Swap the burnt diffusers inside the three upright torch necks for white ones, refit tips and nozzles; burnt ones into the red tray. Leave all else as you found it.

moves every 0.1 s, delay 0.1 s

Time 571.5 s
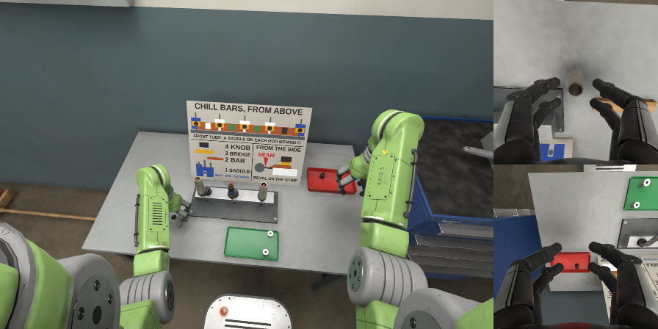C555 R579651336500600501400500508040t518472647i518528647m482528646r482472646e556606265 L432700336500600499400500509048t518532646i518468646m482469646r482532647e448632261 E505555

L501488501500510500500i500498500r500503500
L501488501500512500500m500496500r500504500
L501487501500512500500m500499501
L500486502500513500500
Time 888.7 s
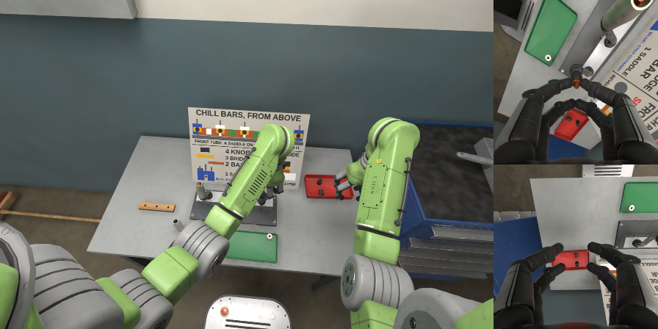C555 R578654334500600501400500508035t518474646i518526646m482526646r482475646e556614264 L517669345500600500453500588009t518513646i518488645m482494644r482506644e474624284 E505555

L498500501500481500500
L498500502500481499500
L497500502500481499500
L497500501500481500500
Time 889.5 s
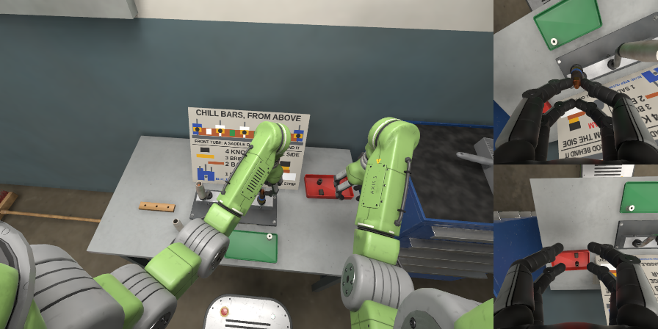C555 R578654334500600501400499508035t518474646i518526646m482526646r482475646e555614264 L515669348500600499412500547009t518513646i518489645m482494644r482506644e473626285 E505555

L496499500501481500500
L496500500500481500500
L497500500500481500500
L497500500500481500500
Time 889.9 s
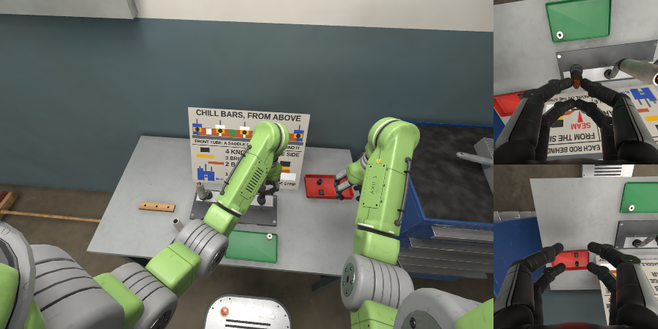C555 R578654334500600501400499508035t518474646i518526646m482526646r482475646e556614264 L514669348500600500402500520009t518513646i518488646m482494644r482506644e473627285 E505555

L496500500500481500500
L496499499500481500500
L497500499501481500500
L497500499501481500500
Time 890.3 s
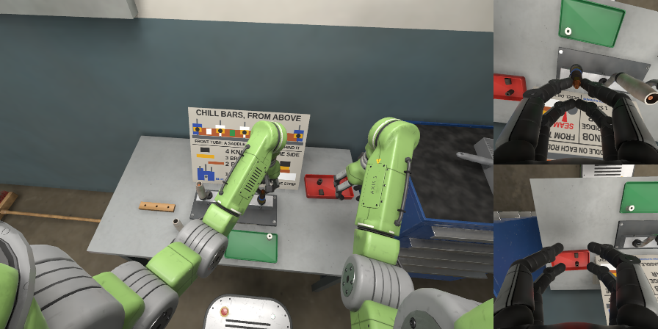C555 R578654334500600501400499508035t518474646i518526646m482526646r482475646e556614264 L512669348500600499400500491009t518513646i518488646m482494644r482506644e472627285 E505555

L496500499500481500500
L496500499500481500500
L497500498500481500500
L497500498500482500500
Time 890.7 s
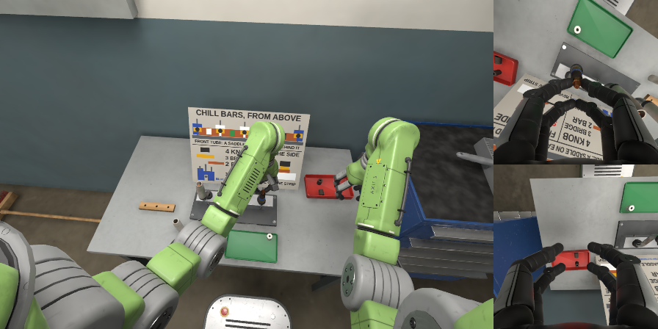C555 R578654334500600501400499508035t518474646i518526646m482526646r482475646e556614264 L511669348500600500407500462009t518513646i518489646m482494644r482506644e472629285 E505555

L497500497500482500500
L497500497500481500500
L497500497500481500500
L497500497500481500500
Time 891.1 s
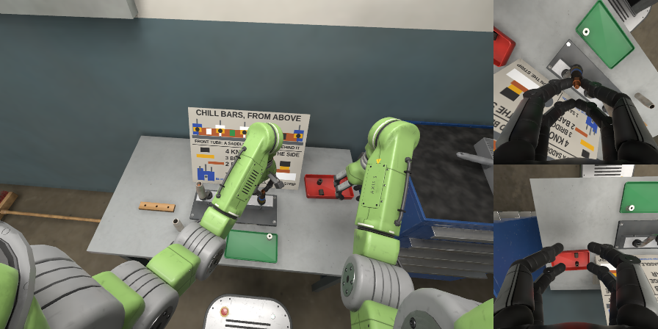C555 R578654334500600501400499508035t518474646i518526646m482526646r482475646e556614264 L510669347500600500422500438009t518513646i518489646m482494644r482506644e471630284 E505555

L497499496500481500500
L498499496500481500500
L498500496500481500500
L498499496500481500500
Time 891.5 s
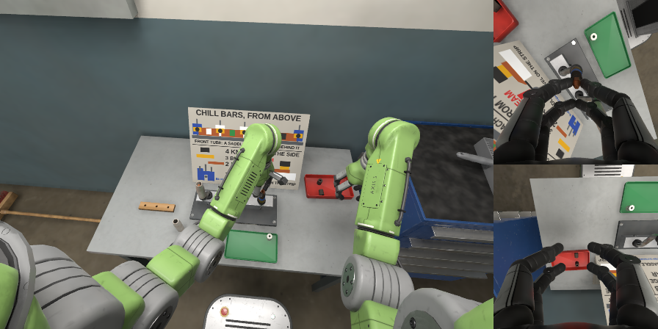C555 R578654334500600501400499508035t518474646i518526646m482526646r482475646e555614264 L508669346500600500443500418009t518513646i518488646m482494644r482506644e470631283 E505555

L498500496500481500500
L498500496500481500500
L499500496500481500500
L499500497500481500500
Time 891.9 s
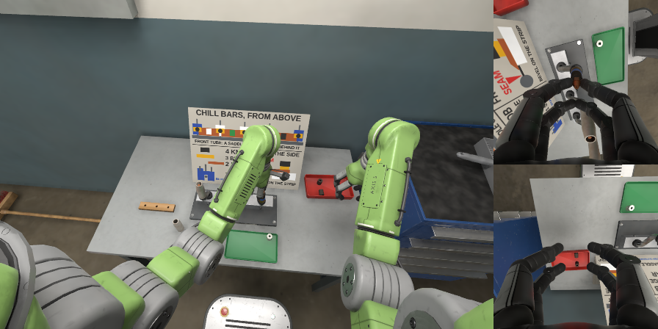C555 R578654334500600501400499508035t518474646i518526646m482526646r482475646e556614263 L508669345500600500469500405009t518513646i518488646m482494644r482506644e470632282 E505555

L499500497500482500500
L499500497500482500500i499512495
L499500497500485501500i499512495
L500500498500490501500i499512495
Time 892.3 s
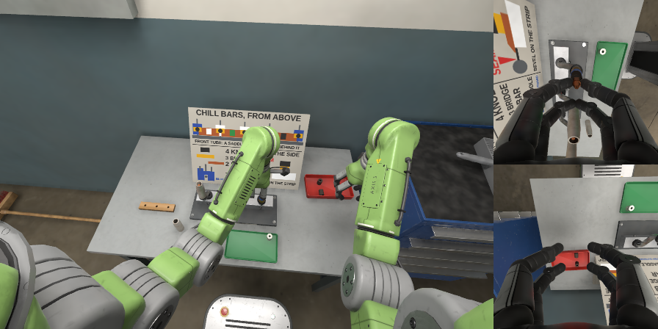C555 R578654334500600501400499508035t518474646i518526646m482526646r482475646e556614264 L507669344501600500497500400009t518513646i518488646m482494644r482506644e470633282 E505555

L500500499500494500500i499512495
Li499512495
Li499512495e499496498
Li499512495
